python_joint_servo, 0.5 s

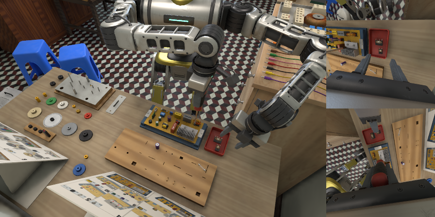R joints 100 -10 -82 69 -84 100 4, 404 126 204, 0 0 -100, 97 -24 0, 29. L joints 88 59 -95 93 108 -78 8, 448 257 75, -10 -33 -94, 36 87 -34, 55. Torso joints 375. Base. Camera 838 124 673, -61 -17 -77, -24 97 -2
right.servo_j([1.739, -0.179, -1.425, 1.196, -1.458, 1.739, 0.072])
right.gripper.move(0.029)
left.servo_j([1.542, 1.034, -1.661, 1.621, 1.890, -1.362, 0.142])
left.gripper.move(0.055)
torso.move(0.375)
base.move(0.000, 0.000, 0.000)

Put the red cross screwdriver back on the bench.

right.servo_j([1.712, -0.177, -1.403, 1.205, -1.491, 1.752, -0.932])
right.gripper.move(0.000)
left.servo_j([1.616, 1.009, -1.650, 1.529, 1.952, -1.495, 0.399])
torso.move(0.379)
